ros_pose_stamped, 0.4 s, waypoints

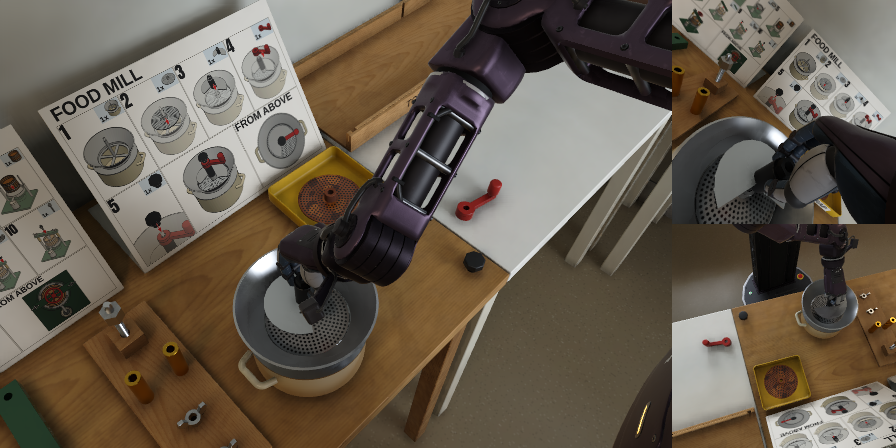R 466 -42 182, 2 0 -100, 99 -12 2, 18, tips 13 23 105, 20 54 105, 5 53 105, -8 36 47, -18 35 43. Base. Camera 189 223 804, 39 -47 -79, -77 -64 0
pose: {position: {x: 0.4658, y: -0.0416, z: 0.1825}, orientation: {x: 0.747, y: 0.665, z: 0.007, w: 0.007}}
gripper: {position: 0.0177}
thumb: {thumb_x: 0.0131, thumb_y: 0.0231, thumb_z: 0.1045}
index: {index_x: 0.0199, index_y: 0.0535, index_z: 0.1053}
middle: {middle_x: 0.0049, middle_y: 0.0534, middle_z: 0.1048}
ring: {ring_x: -0.0082, ring_y: 0.0364, ring_z: 0.0468}
little: {little_x: -0.0181, little_y: 0.0354, little_z: 0.0429}
base: {forward: 0.0000, left: 0.0000, turn_left: 0.000}

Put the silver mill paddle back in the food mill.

pose: {position: {x: 0.4656, y: -0.0408, z: 0.1666}, orientation: {x: 0.747, y: 0.665, z: 0.008, w: 0.007}}
gripper: {position: 0.0029}
thumb: {thumb_x: 0.0154, thumb_y: 0.0443, thumb_z: 0.0974}
index: {index_x: 0.0181, index_y: 0.0423, index_z: 0.1015}
middle: {middle_x: 0.0047, middle_y: 0.0444, middle_z: 0.1009}
ring: {ring_x: -0.0083, ring_y: 0.0361, ring_z: 0.0468}
little: {little_x: -0.0177, little_y: 0.0349, little_z: 0.0431}
